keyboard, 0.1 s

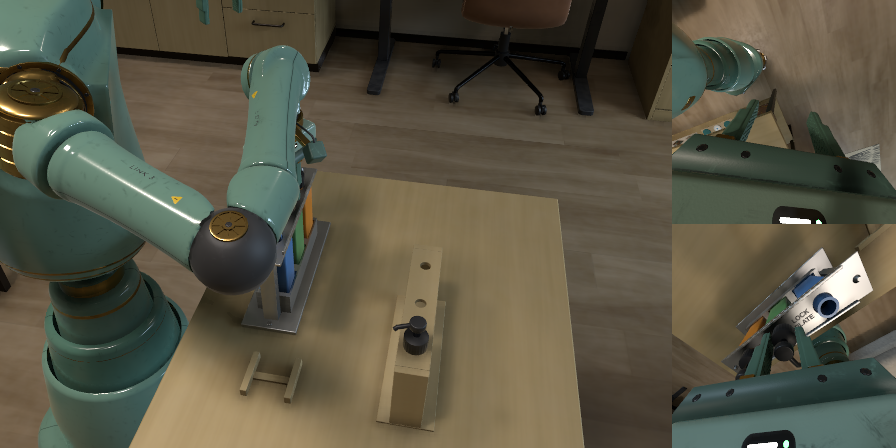R -82 613 766, 0 100 0, -61 0 -79, 31. L -223 483 1184, -9 99 9, 71 0 70, 68. Base. Camera 776, 0 66 75, 100 0 0

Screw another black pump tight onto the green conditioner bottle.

R> e3 x7
